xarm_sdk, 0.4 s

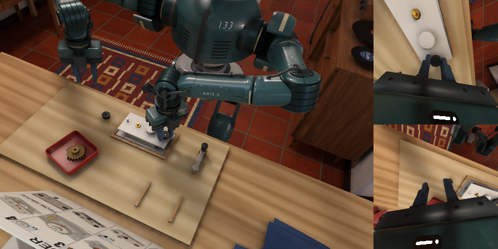R 369 -278 135, 0 0 -100, -53 85 0, 37. L 401 12 61, 0 0 -100, -82 57 0, 25. Base. Camera 875 207 737, -62 -17 -77, -39 91 11
right.set_servo_cartesian([368.9, -277.8, 134.8, 179.9, -0.2, -147.9])
right.set_gripper_position(288)
left.set_servo_cartesian([401.1, 12.1, 61.0, 179.8, 0.1, -124.7])
left.set_gripper_position(194)
base.move(0.0, 0.0, 0.0)

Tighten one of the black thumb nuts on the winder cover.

right.set_servo_cartesian([368.6, -277.8, 134.5, 179.8, -0.2, -148.0])
left.set_servo_cartesian([401.1, 12.1, 61.0, 179.8, 0.1, -175.1])
left.set_gripper_position(164)
base.move(-0.1, 0.0, 0.0)
